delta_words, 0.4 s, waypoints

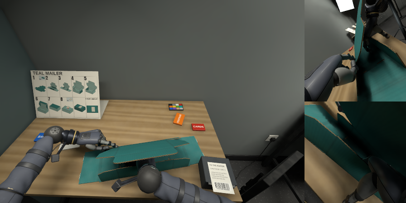R -37 644 266, 7 100 -2, -25 3 97, 96, tips 15 -13 123, 21 106 124, 4 107 125, -13 107 122, -28 104 102. L -228 605 369, 41 91 7, -89 42 -16, 0, tips 32 -78 94, 29 -111 121, 5 -40 64, -10 -38 59, -22 -37 54. Base. Camera 1522, 0 64 77, 100 0 0

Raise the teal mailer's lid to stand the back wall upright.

R right 1 down 11 near 1 tipnear 3 tipright 1t500500500i500500500m502504501r500499500l500500500 L down 5 near 3 tipaway 0t500500500i503501500m500500500r500500500l500500500 B500500500
